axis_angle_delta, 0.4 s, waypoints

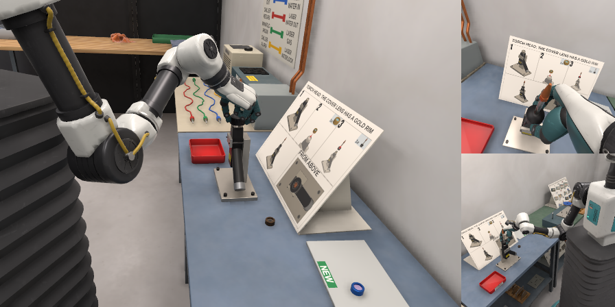R 474 -355 204, 34 16 -93, 39 -92 -1, 33, tips 11 23 124, 25 71 125, 7 71 125, -10 41 57, -22 41 52. Base. Camera -329 -638 507, 84 31 -43, 37 -93 6

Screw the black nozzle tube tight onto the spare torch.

position: -0.1 0.2 0.1; rotation: -0.02 0.01 -1.00 31.2; gripper: 1.7; thumb: 1.1 3.3 -1.2; index: -0.3 -1.8 -0.5; middle: -0.1 -1.7 -0.6; ring: 0.0 0.1 -0.1; little: 0.0 0.1 -0.1
base: 0.0 0.0 0.0
